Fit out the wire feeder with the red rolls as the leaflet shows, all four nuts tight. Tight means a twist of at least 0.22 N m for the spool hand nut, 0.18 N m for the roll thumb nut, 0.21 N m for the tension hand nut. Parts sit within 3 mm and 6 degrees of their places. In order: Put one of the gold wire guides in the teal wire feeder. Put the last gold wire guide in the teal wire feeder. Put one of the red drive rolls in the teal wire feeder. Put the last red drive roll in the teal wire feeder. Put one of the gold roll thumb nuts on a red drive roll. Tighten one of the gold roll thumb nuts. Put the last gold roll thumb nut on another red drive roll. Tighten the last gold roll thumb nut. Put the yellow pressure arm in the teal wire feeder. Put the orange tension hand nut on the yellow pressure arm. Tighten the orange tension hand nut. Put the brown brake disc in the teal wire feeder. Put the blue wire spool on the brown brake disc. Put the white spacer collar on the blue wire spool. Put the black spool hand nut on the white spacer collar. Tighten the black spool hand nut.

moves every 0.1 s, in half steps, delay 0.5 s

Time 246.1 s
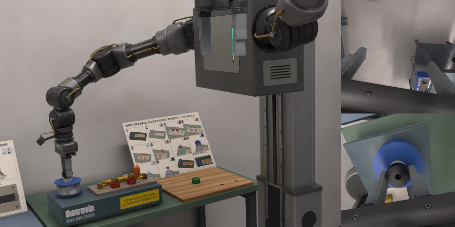C509 R400618664500600500460500592038e440515696 L525504464500600500541500409110e586426482

R499500503500618500500e503512501
R499500503500616500500
R499500503500616500500
R499500503500618500500
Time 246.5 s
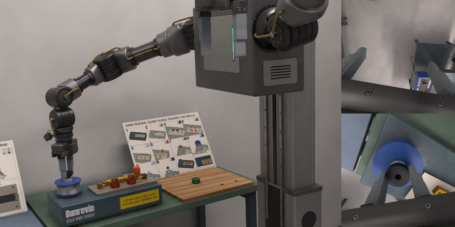C509 R400618664500600500542500591038e442519697 L525504464500600500541500409110e586426482

R499500503500618500500
R499500503499618498500
R501500502499616498500
R501500502500616500500
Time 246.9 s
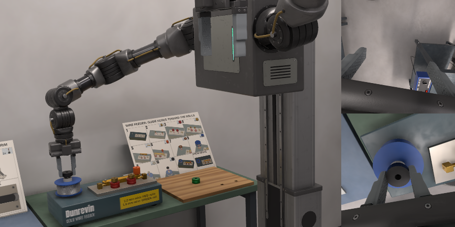C509 R400618664500600500596500529038e443523698 L525504464500600500541500409110e586426482

R501500502500616500500e502504499
R501500502499616498500
R501500502500616500500e498498501
R501500502500616500500
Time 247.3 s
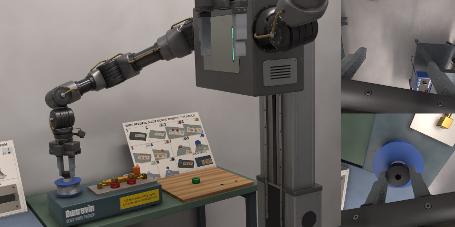C509 R399618664500600500579500439038e445528698 L525504464500600500541500409110e586426482

R501500502500618500500
R501500502500592500500
R501500502500546500500
hold
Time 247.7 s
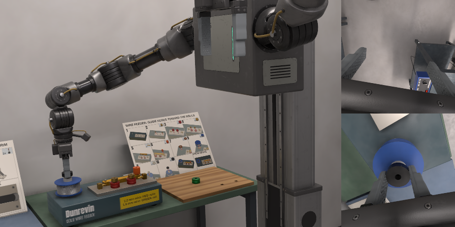C509 R399618664500600500507500400038e445529697 L525504464500600500541500409110e586426482

R501500502500502500500
hold
hold
R501500502500498500510
